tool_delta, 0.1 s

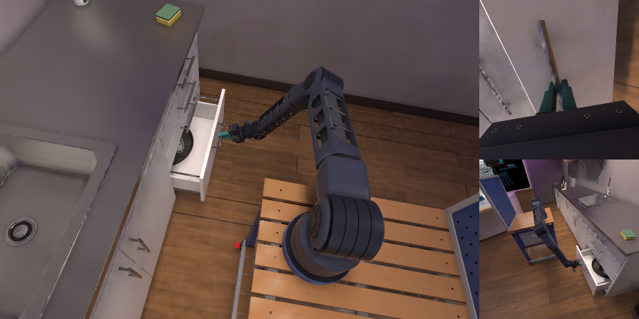R 13 1269 896, -85 51 13, 50 86 -8, 12. Camera 1469, 8 86 51, 100 -9 0

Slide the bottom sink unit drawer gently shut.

R499487520501500500488
